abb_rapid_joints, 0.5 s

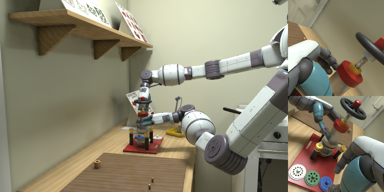R joints 91 38 -78 50 117 -80 -87, 836 -313 167, 0 0 -100, -5 100 0, 15, tips 22 33 153, 23 83 155, 9 54 93. L joints 50 5 -62 91 -41 -88 155, 766 -127 152, 89 -30 -34, -32 -95 0, 68, tips 21 -14 153, 33 -102 154, 9 -103 154. Torso joints 525. Base. Camera 282 1089 457, 37 -92 -12, -93 -37 -1
T_ROB_R: MoveAbsJ [91.2,37.8,-78.1,49.6,116.6,-80.4,-86.6], vmax, fine, tool0;
T_ROB_R: g_MoveTo 15.2;
T_ROB_R: Set_thumb [21.7,33.1,152.9];
T_ROB_R: Set_index [22.9,83.5,154.7];
T_ROB_R: Set_middle [8.7,54.0,93.1];
T_ROB_L: MoveAbsJ [49.6,4.5,-61.8,90.6,-41.3,-87.6,154.6], vmax, fine, tool0;
T_ROB_L: g_MoveTo 67.6;
T_ROB_L: Set_thumb [20.9,-14.4,152.9];
T_ROB_L: Set_index [33.3,-102.2,154.5];
T_ROB_L: Set_middle [9.4,-102.5,154.3];
Set_torso [525.0];
Set_base [0.0,0.0,0.0];

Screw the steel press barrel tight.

T_ROB_R: MoveAbsJ [91.2,37.9,-78.1,49.7,116.6,-80.4,-86.6], vmax, fine, tool0;
T_ROB_R: g_MoveTo 15.0;
T_ROB_R: Set_thumb [21.5,33.1,152.8];
T_ROB_R: Set_index [22.8,83.7,154.7];
T_ROB_L: MoveAbsJ [53.3,-2.9,-63.7,80.3,-43.7,-102.1,161.3], vmax, fine, tool0;
T_ROB_L: g_MoveTo 67.7;
T_ROB_L: Set_thumb [21.0,-14.5,152.9];
T_ROB_L: Set_index [33.4,-101.7,154.7];
T_ROB_L: Set_middle [9.5,-102.6,154.4];
Set_base [0.1,0.1,0.0];
